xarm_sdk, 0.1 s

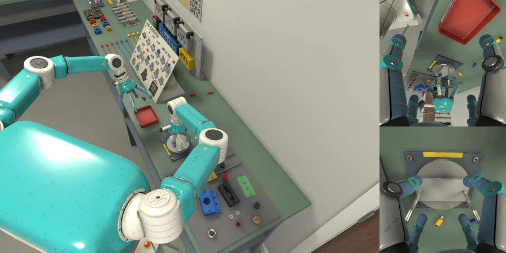R 526 -99 70, 1 1 -100, 99 11 1, 82, tips 0 -48 123, 47 0 123, 0 47 123, -47 0 123. L 567 137 167, -8 -44 -90, 81 49 -32, 126, tips 0 73 123, 73 0 123, 0 -73 123, -73 0 123. Base. Camera -145 -409 1057, 59 22 -77, 39 -92 3
right.set_servo_cartesian([525.8, -98.6, 69.7, 179.3, -0.6, 96.4])
right.set_gripper_position(550)
right.move_thumb(0.0, -47.6, 123.5)
right.move_index(47.3, 0.0, 122.6)
right.move_middle(0.0, 47.4, 123.0)
right.move_ring(-47.4, 0.0, 122.6)
left.set_servo_cartesian([566.9, 137.2, 167.2, -160.6, 18.1, 127.6])
left.set_gripper_position(850)
left.move_thumb(0.0, 72.7, 123.1)
left.move_index(72.8, 0.0, 123.1)
left.move_middle(0.0, -72.8, 123.1)
left.move_ring(-72.8, 0.0, 123.1)
base.move(0.0, 0.0, 0.0)

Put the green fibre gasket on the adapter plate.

right.set_servo_cartesian([523.9, -98.7, 111.2, 179.4, -0.6, 96.4])
right.move_thumb(0.0, -48.1, 123.4)
right.move_index(47.7, 0.0, 122.5)
right.move_middle(0.0, 47.5, 123.1)
right.move_ring(-48.3, 0.0, 122.6)
left.set_servo_cartesian([567.1, 137.1, 167.7, -160.6, 18.2, 127.6])
